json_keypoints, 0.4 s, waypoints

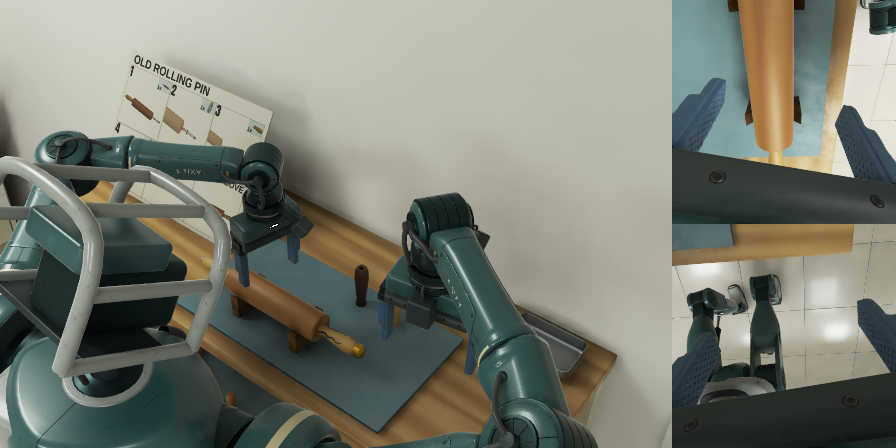R 315 -272 1162, 0 0 -100, 0 -100 0, 110. L 468 89 1020, 0 0 -100, -92 40 0, 88. Base. Camera -371 -533 1957, 67 39 -63, 50 -87 -1
{"right": {"points": [315.2, -271.7, 1281.5, 315.3, -206.6, 1161.6, 315.3, -336.6, 1161.5]}, "left": {"points": [468.8, 88.2, 1139.6, 418.8, 110.2, 1019.8, 518.2, 67.0, 1019.3]}, "base": [0.0, 0.0, 0.000]}

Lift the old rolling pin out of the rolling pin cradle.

{"right": {"points": [315.4, -271.8, 1281.4, 315.4, -206.7, 1161.5, 315.4, -336.7, 1161.3]}, "left": {"points": [480.9, 86.5, 1112.8, 427.4, 96.3, 992.9, 534.0, 76.7, 992.7]}, "base": [-0.3, -0.1, 0.000]}
